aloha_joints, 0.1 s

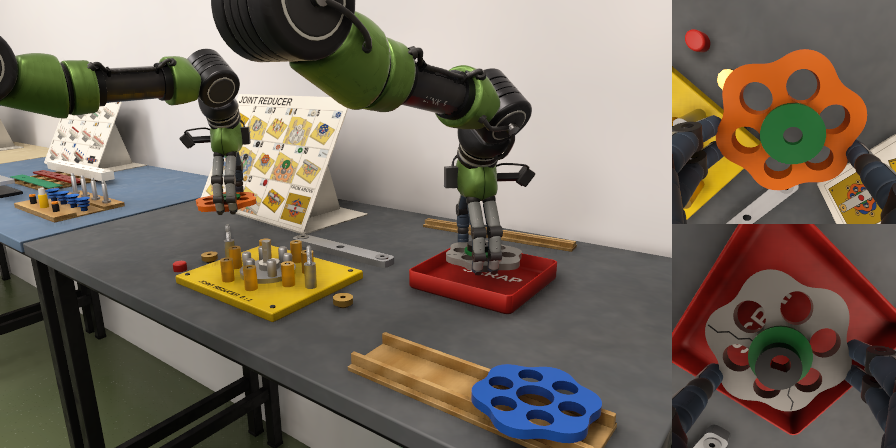R joints 9 21 55 38 -56 110, 621 -247 905, 0 0 -100, -71 -71 0, 101, tips 0 -60 146, 12 59 147, -12 58 147. L joints -10 0 90 -32 -66 -123, 515 202 951, 0 0 -100, 77 64 0, 100, tips 0 59 146, 12 -58 147, -12 -56 147. Torso joints 843. Base. Camera -124 -647 1202, 71 65 -29, 67 -74 -4
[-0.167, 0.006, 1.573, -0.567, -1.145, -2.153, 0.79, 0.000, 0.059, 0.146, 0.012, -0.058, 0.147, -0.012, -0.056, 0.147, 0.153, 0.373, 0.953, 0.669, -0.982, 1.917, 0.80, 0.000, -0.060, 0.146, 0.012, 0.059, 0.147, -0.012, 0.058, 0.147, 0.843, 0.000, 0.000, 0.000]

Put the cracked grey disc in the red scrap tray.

[-0.168, 0.006, 1.574, -0.567, -1.146, -2.154, 0.67, 0.000, 0.042, 0.147, 0.012, -0.043, 0.148, -0.012, -0.043, 0.148, 0.156, 0.369, 0.936, 0.680, -0.962, 1.894, 0.68, 0.000, -0.043, 0.148, 0.012, 0.042, 0.147, -0.012, 0.043, 0.148, 0.843, 0.000, 0.000, 0.000]
